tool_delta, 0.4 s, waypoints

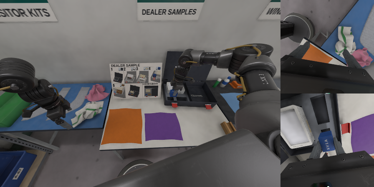R 265 549 506, 0 100 0, -6 0 -100, 39. L -381 462 242, 0 100 0, -45 0 89, 110. Base. Head -17 48. Camera 664, 0 75 67, 100 0 0

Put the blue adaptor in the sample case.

R496497541501500500490 L500500500 B500500500 E501500
